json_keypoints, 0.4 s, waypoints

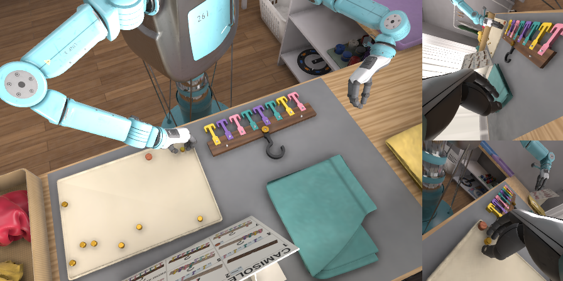R 254 -322 25, 0 1 -100, 47 88 0, 24, tips 15 27 124, 24 66 125, 6 66 125. L 634 97 147, 44 -25 -86, 34 94 -10, 10, tips 15 -34 124, 21 -59 125, 4 -59 125. Base. Camera 651 -587 880, -34 35 -87, 77 63 -5
{"right": {"points": [253.5, -323.1, 145.1, 243.1, -342.1, 25.0, 264.0, -302.8, 25.2], "thumb": [15.1, 27.0, 124.4], "index": [23.6, 66.4, 125.4], "middle": [6.1, 66.5, 125.2]}, "left": {"points": [581.9, 127.2, 250.3, 639.3, 110.7, 145.2, 629.2, 82.6, 148.3], "thumb": [14.9, -34.2, 124.5], "index": [21.1, -59.1, 125.1], "middle": [4.0, -59.3, 125.3]}, "base": [0.0, 0.0, 0.000]}

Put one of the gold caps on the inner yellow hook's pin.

{"right": {"points": [253.8, -323.0, 143.4, 245.2, -338.6, 23.3, 262.4, -306.2, 23.5], "thumb": [15.1, 32.0, 124.4], "index": [23.6, 61.4, 125.4], "middle": [6.1, 61.5, 125.2]}, "left": {"points": [582.0, 127.2, 250.2, 639.5, 111.0, 145.1, 629.2, 82.5, 148.2], "thumb": [14.7, -34.1, 124.2], "index": [21.2, -59.3, 125.2], "middle": [4.0, -59.1, 125.0]}}
